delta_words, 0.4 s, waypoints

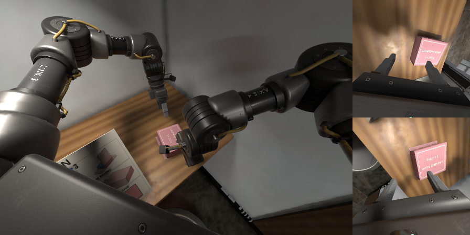R 28 509 250, -14 94 31, -38 -34 86, 80. L -64 509 464, 15 94 -31, 39 -35 -85, 80. Base. Head 20 50. Camera 630, 0 77 64, 100 0 0

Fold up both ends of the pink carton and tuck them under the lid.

R near 1 L right 1 up 1 near 1 B500500500
